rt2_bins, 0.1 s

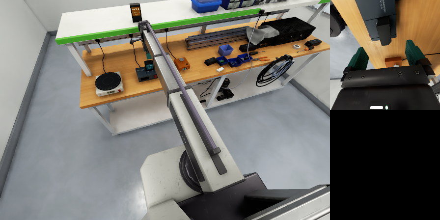R 900 13 1002, 0 0 -100, 100 1 0, 94. Base. Camera 21 149 1582, 51 -16 -84, -30 -95 0

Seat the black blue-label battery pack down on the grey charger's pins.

0 124 127 128 128 128 128 1 128 128 128
